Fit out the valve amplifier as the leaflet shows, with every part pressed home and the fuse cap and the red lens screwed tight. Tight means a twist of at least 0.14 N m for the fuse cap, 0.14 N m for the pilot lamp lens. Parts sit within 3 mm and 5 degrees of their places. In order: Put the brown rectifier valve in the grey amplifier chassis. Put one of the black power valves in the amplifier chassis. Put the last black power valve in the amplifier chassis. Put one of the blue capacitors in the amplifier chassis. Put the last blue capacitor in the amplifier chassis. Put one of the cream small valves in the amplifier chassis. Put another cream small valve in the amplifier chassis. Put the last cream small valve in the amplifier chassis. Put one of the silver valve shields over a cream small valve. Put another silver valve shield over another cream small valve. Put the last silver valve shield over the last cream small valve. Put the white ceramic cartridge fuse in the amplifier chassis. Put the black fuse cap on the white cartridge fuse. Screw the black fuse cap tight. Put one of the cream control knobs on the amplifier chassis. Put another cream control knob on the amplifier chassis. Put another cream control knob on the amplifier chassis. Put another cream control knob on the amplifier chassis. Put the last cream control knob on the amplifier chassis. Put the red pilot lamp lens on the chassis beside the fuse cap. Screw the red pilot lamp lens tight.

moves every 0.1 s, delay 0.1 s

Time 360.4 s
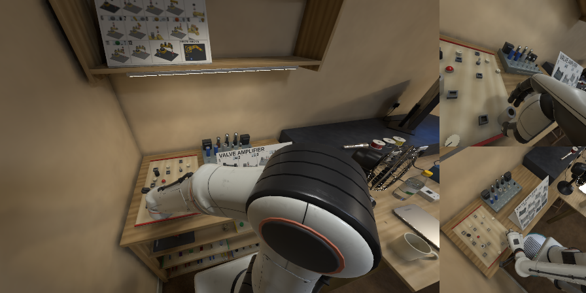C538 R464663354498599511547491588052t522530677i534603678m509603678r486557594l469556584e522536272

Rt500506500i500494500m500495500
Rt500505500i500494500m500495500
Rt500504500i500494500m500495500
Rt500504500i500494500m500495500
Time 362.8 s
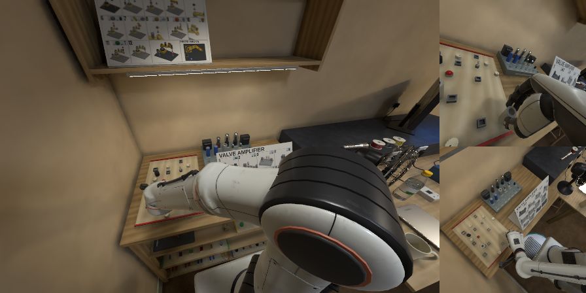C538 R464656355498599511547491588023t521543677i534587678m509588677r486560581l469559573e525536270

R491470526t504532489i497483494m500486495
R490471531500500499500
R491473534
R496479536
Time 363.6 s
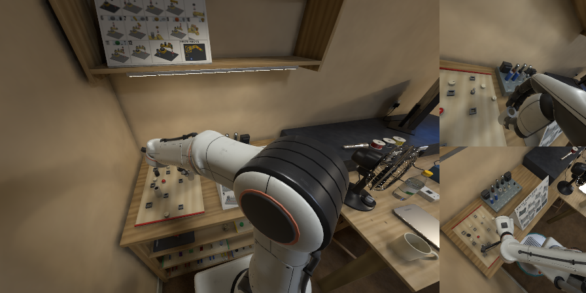C538 R461638384499599510547492588023t521543677i534587678m509588678r485561579l469560572e519537277

R509490543
R510491542
R512493540501501500500
R519493536
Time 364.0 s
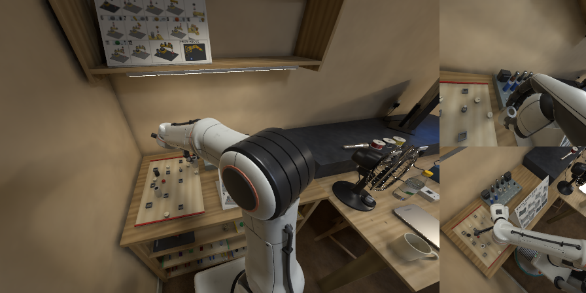C538 R463634398499600510547492588023t521543677i534587678m509588678r485561579l469560572e514538284

R529494530
R536494526
R538495525
R539496524
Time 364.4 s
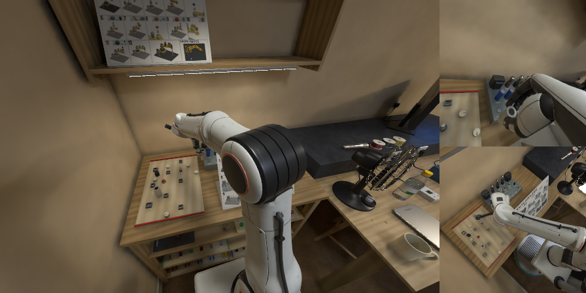C538 R476631414499600510547492588023t521543677i534587678m509588678r485561579l469560572e514540290

R539496523
R539495523
R539494524
R539495524
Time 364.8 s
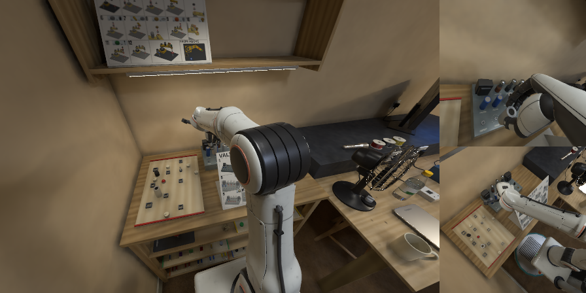C538 R492630425498600510547492588023t521543677i534587678m509588678r485561579l469560572e517540293

R539495524
R538497524
R536498527
R534500529
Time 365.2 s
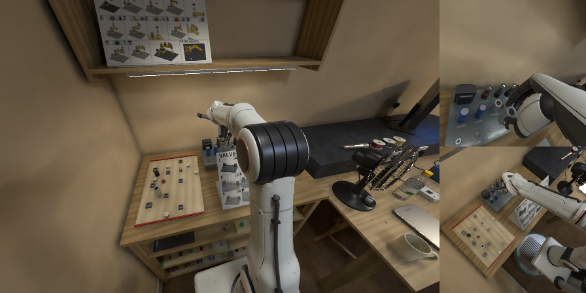C538 R508628436498600510547492588023t521543677i534587678m509588678r485561579l469560572e520542299

R532501531
R526504530
R517508527t505533489i496482494m499486494
R508510520
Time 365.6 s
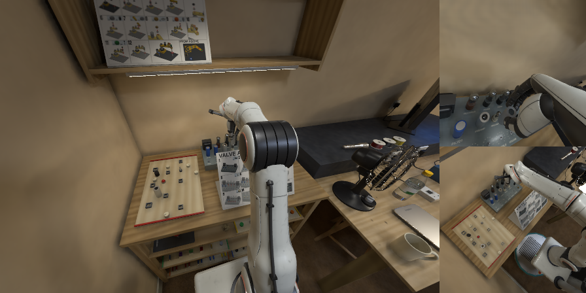C538 R519630450498600509547492588023t521543677i534587678m509588678r485561579l469560572e521547310

R500508513
R498505507
hold
R499500499
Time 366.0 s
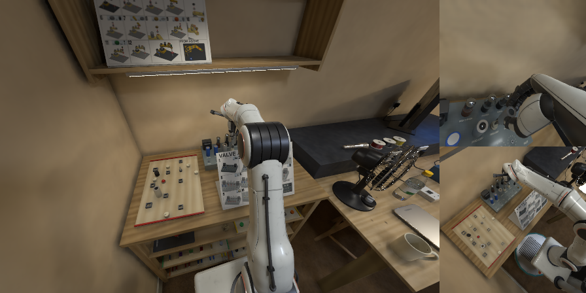C538 R520633456499599510547492588023t522544677i534587679m509588678r485561579l469560572e521551317

hold
hold
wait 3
R500499498
hold
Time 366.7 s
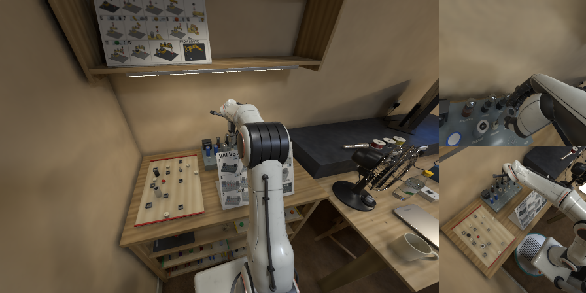C538 R521633455499599511547491588023t522544677i534587679m509588678r485561579l469560572e522551316

hold
hold
R500500499500500501500
R499502499
R499503499500500502500
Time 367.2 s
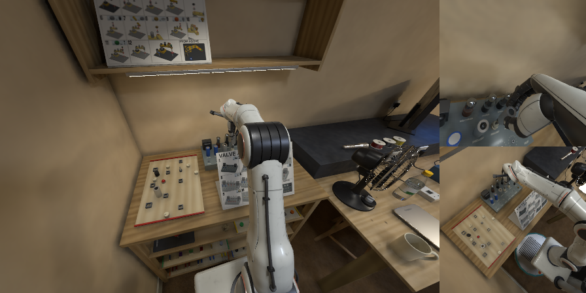C538 R520633455498599511547491588023t522544677i534587679m509588678r485561579l469560572e521551316

R499504499
R500504499t503532489
R500504499
R500504499
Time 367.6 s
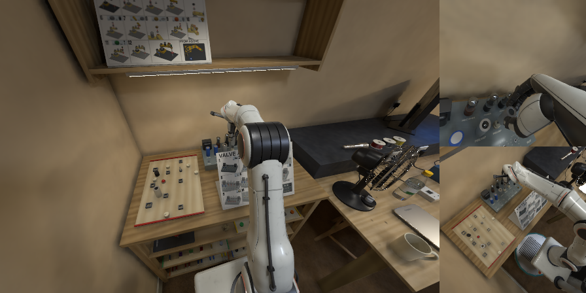C538 R519636455497599511547492588023t522544677i534587679m509588678r485561579l469560572e521551317

R500504499
R500505499
R500504499
R500504499
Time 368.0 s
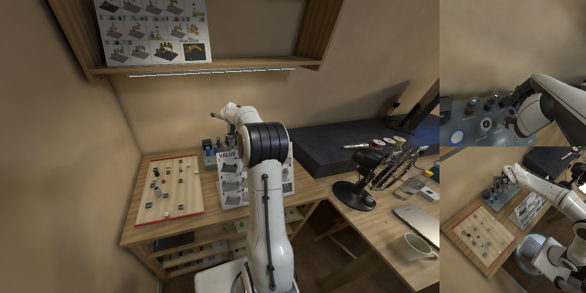C538 R519637455497599511547492588023t521544677i534587679m509588678r485561579l469560572e521551317

R500504499
R500505499
R500505499
R501504499
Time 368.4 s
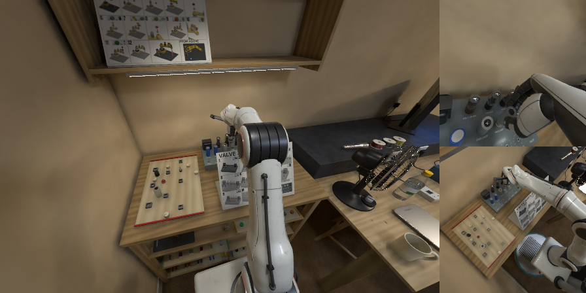C538 R519640455497599511547492588023t521544677i534587679m509588678r485561579l469560572e521552318

R501504499
R501504499
R500504499
R500504499
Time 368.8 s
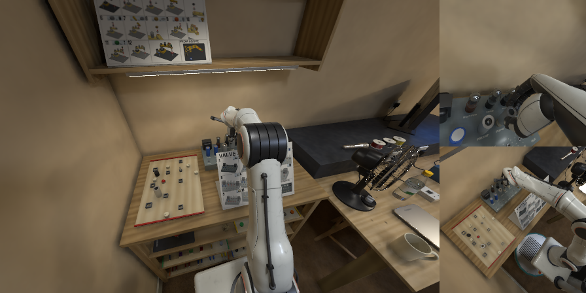C538 R519643455497599511547492588023t521544677i534587679m509588678r485561579l469560572e521552318

R500505499
R501505499
R501505499
R500504499
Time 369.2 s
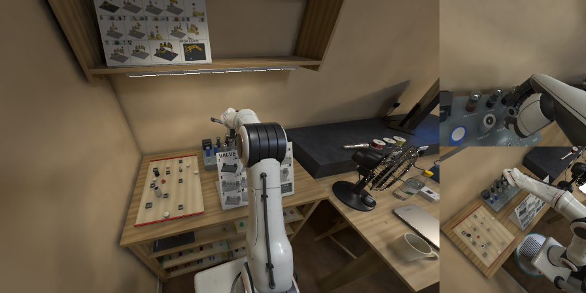C538 R521645455497599511547492588023t521544677i534587679m509588678r485561579l469560572e522553318

R500504499
R500503499
hold
hold
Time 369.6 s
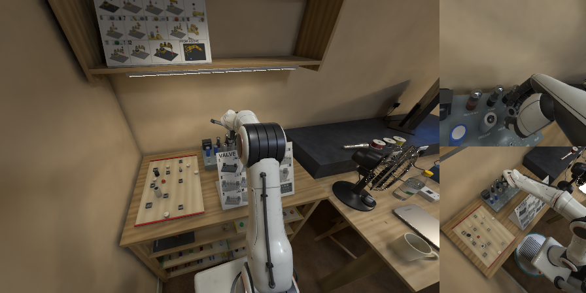C538 R519647455497599511547492588023t521544677i534587679m509588678r485561579l469560572e521553320

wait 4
R501500499
R502500499
R502501499
hold
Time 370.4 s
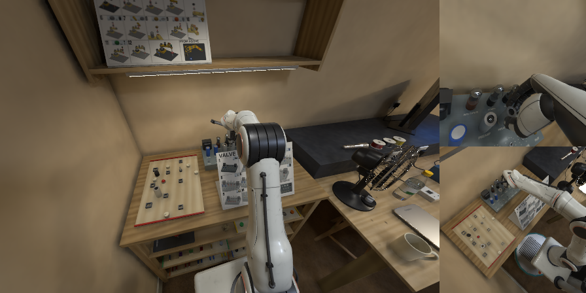C538 R519648455497599511547492588023t521544677i534587679m509588678r485561579l469560572e521553320

R500501499
hold
R500501499
R500501499
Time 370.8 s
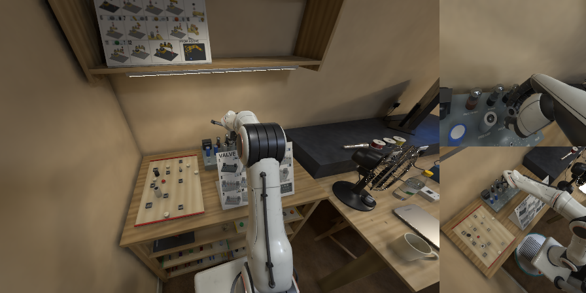C538 R519648455497599511547492588023t521544677i534587679m509588678r485561579l469560572e521553320

R500501499
R500501499
R500502499
hold
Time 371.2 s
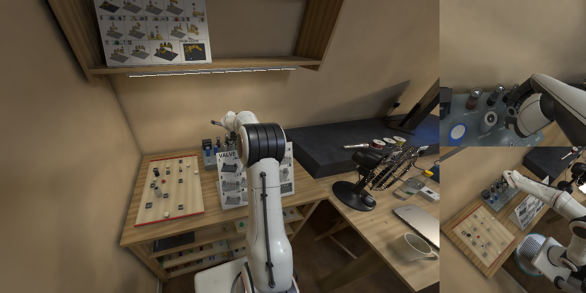C538 R519649456497599511547492588023t521544677i534587679m509588678r485561579l469560572e521553320

R500501499
R500501499
hold
R500500499
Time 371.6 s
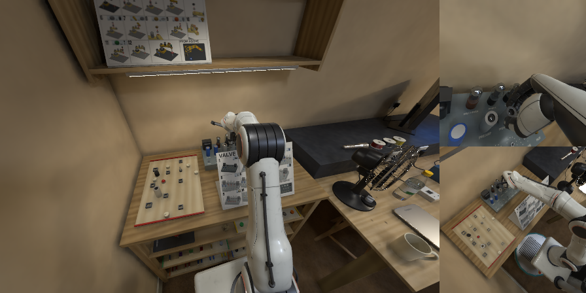C538 R521650455497599511547492588023t521544677i534587679m509588678r485561579l469560572e522554319

R500500499
R500501499
R500501499
R500501498
